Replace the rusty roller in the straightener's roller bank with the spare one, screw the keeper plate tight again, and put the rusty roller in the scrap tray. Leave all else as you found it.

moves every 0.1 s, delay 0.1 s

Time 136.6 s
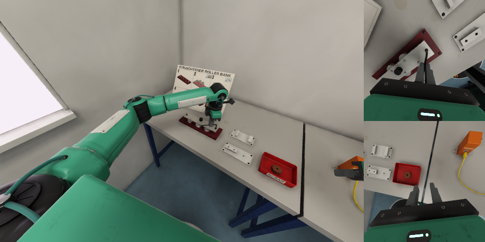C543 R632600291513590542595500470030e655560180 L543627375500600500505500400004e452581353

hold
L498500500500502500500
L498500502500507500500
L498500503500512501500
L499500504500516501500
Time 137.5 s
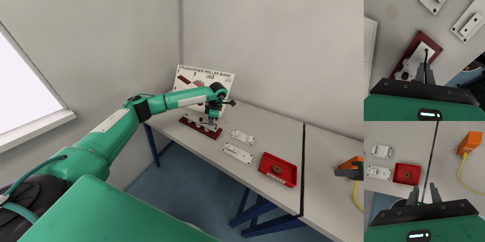C543 R632600291513590542595500470030e655560180 L543627378500600500474500403004e453579353

R499499500 L500501505500520500500
L501500506500521500500
L501500505501519500500
L500500503501514500500
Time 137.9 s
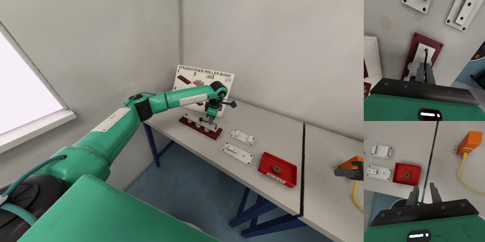C543 R632600291513590542595500470030e655560181 L544627381500600499447500415004e455578353

L500500502501510500500
L500500502500509500500
L500500502500509500500
L500500502500509500500
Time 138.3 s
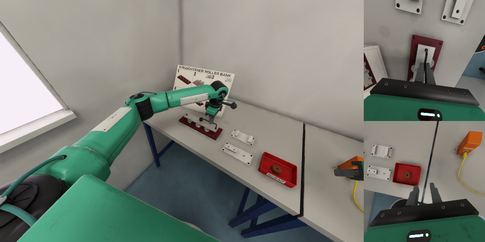C543 R632600291513590542595500470030e655560181 L545627381500600499439499421004e456577353

L500500501501508500500
L500500501501508500500
L500500502500509500500
L500500502500509500500
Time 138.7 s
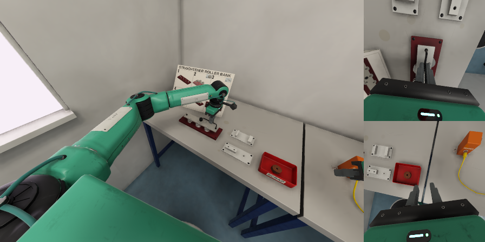C543 R632600291513590542595500470030e655560181 L545627382500600500432500426004e456577353

L500500502500509500500
L501500502501509500500
L501500502501509500500
L500501502500509499500
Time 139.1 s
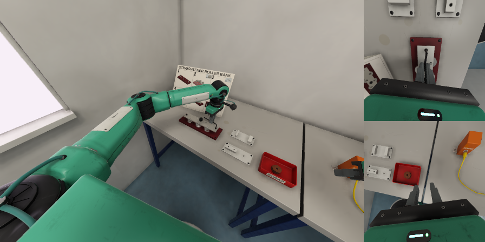C543 R632600291513590542595500470030e655560181 L546627383499600500425499434004e457576353

L500501502500509499500
L499499500500499500500
L498499499
hold
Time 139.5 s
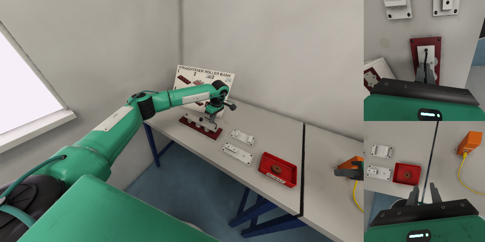C543 R632600291513590542595500470030e655560181 L546627383500600499424499435004e457576353

hold
hold
L498499498500497500500
L497499497501493500500
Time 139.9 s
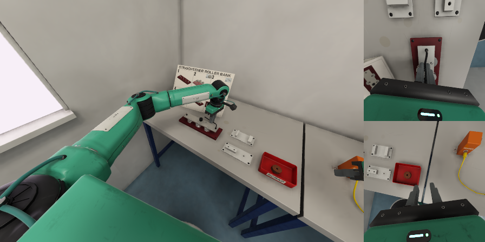C543 R632600291513590542595500470030e655560180 L546627382500600500426500432004e457576353

L497499496501491500500
L497498497500491500500
L498494497500494500500
L498490498500497500500
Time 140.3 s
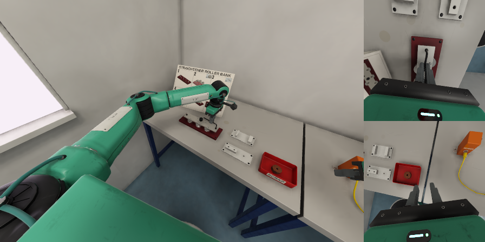C543 R632600291513590542595500470030e655560180 L545626382500600500434500425004e456576353

L497483500500496500500
L494479502500491499500
L487484505500478499500
L480492508500464500500
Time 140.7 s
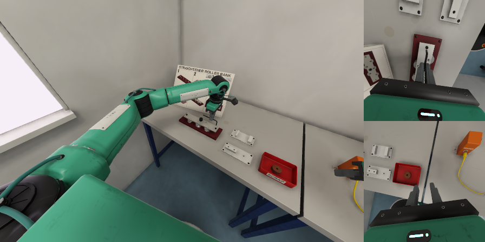C543 R632600291513590542595500470030e655560180 L542619383500600500454500411004e454573354

L476497510500456500500
L474499511500454500500
L474499511500454500500
L474499511500453500500
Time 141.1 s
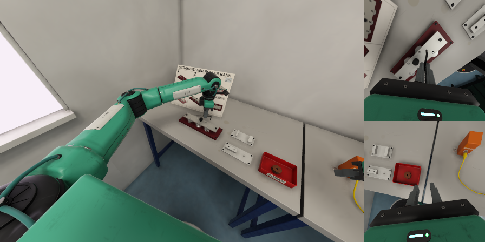C543 R632600291513590542595500470030e655560180 L533619388499600500512500401004e446575354

L475500510501453500500
L475500510501453500500
L474501511500453499500
L474503511500452499500
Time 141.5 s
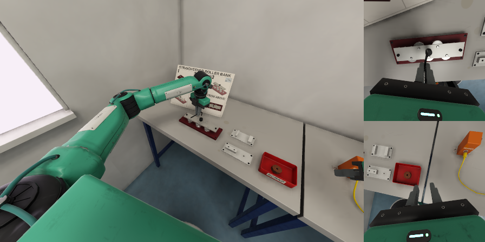C543 R632600291513590542595500470030e655560180 L521620393500600500579500439004e438577354

L475506511500452500500e487511497
L477507510500454500500
L481507507501462500500
L485505505501472500500
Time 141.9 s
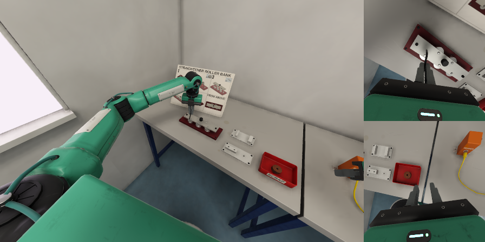C543 R632600291513590542595500470030e655560180 L512623397500600500600500496004e432580352

L491502503500484500500
hold
hold
hold
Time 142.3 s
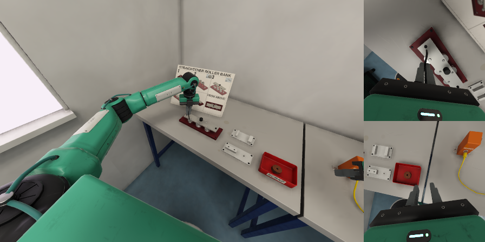C543 R632600291513590542595500470030e655560180 L511623398500600500600500505004e430581352

hold
L498502501500499500500
L496505503
L496507503500499500500
L497506502
